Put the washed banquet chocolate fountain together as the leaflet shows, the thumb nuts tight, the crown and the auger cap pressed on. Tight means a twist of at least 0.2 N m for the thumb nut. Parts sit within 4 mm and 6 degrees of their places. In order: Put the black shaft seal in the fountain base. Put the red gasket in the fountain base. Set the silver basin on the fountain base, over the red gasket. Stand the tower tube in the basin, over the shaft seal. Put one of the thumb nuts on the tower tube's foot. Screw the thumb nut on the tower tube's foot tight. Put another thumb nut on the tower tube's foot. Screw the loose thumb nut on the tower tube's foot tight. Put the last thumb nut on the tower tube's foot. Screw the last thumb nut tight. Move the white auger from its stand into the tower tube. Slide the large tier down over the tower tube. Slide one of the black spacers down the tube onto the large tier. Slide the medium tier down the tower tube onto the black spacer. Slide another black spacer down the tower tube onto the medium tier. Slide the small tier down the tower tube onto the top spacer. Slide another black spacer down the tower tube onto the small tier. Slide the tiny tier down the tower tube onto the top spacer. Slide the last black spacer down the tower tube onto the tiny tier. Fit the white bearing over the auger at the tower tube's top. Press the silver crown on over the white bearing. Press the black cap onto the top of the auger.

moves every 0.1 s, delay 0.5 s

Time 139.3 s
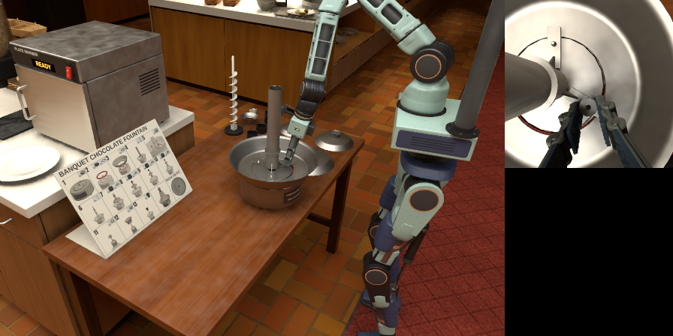C533 R533699566480598508536500593023e570550587

R501500501500489500500e503499505
R501500501500484500500
R501500501499482500500
R500500500500482500500
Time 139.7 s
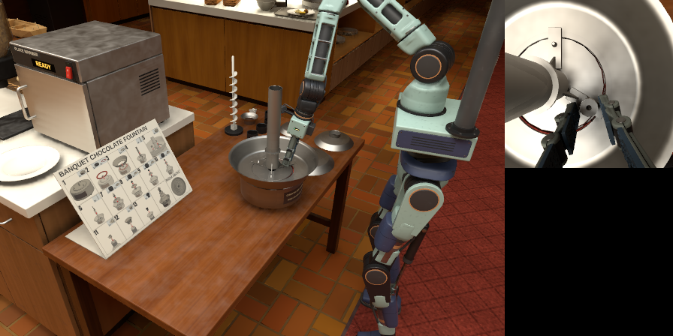C533 R533699566480598508536500593032e570550587

R500500501500482500500
R499500501500481500500
R499500502500482500500
R500500501500482500500
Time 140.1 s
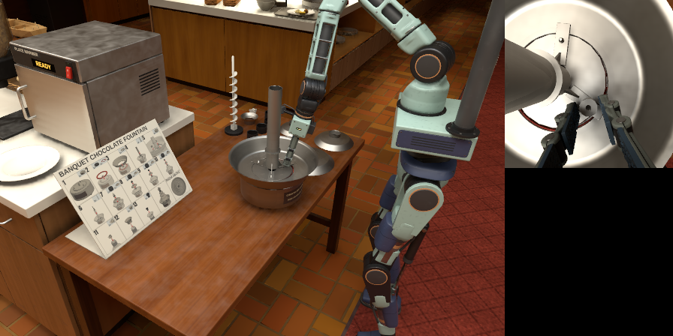C533 R533699566479598504518500598032e572549588

R500500500500481500500
R500500501500481500500
R500500501500482500500
R500500501500482500500
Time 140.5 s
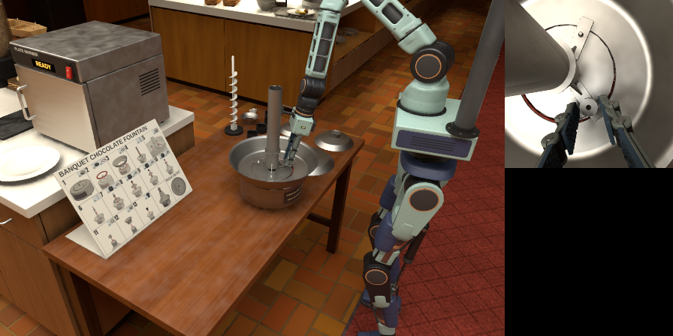C533 R533699567479598498490500599032e572548586

R500500501500482500500
R499500501500482500500
R499500501500482500500
R499500501500482500500
